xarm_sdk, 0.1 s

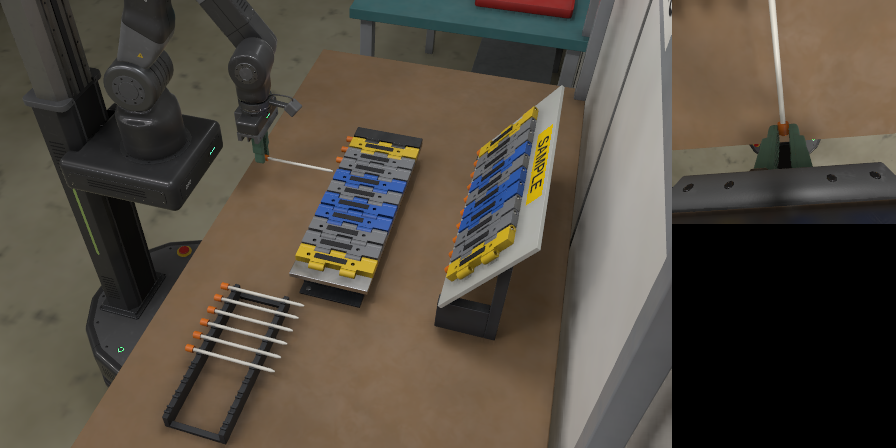R 347 -32 74, 1 0 -100, 0 -100 0, 12. Base. Camera 862 -1085 1009, -22 67 -70, 95 30 -1
arm.set_servo_cartesian([347.0, -32.2, 73.7, 179.9, -0.5, -0.1])
arm.set_gripper_position(90)
base.move(0.0, 0.0, 0.0)

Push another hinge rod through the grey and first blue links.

arm.set_servo_cartesian([355.9, -32.1, 74.1, 179.9, -0.5, -0.1])
arm.set_gripper_position(0)
base.move(0.1, 0.2, 0.0)
